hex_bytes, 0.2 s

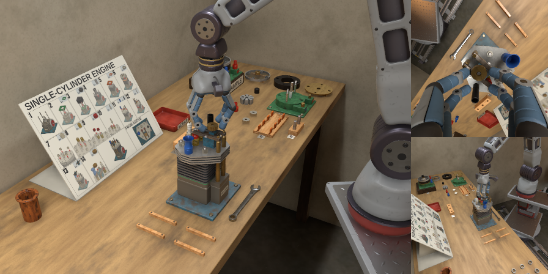R 14 527 945, 0 100 0, -97 0 -23, 33, tips 19 -25 147, 18 24 146, -18 25 147, -18 -25 147. Base. Camera 761, 0 52 86, 100 0 0

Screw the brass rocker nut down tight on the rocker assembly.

81A85C7FE8037FE255BC2800800800800800800800800800800800800800800800
